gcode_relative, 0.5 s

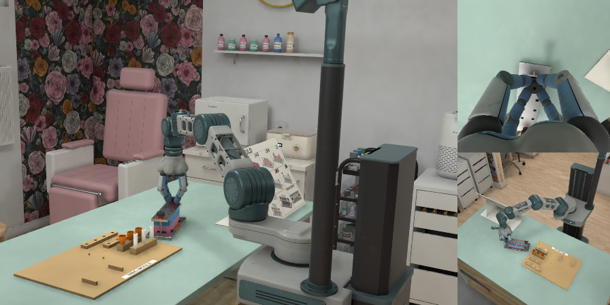R 671 -263 941, 0 0 -100, -97 25 0, 20, tips 0 -18 157, 21 0 158, 0 21 157, -19 0 157. Base. Camera -502 1385 1522, 49 -85 -20, -86 -50 3

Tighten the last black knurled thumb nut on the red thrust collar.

G91 G1 X0.0 Y0.0 Z0.0 A0.0 B0.0 C0.0 S29.9
M100 (thumb) 0.0 -19.7 7.1
M100 (index) 28.7 0.0 12.3
M100 (middle) -1.0 27.3 11.3
M100 (ring) -25.2 0.0 11.2
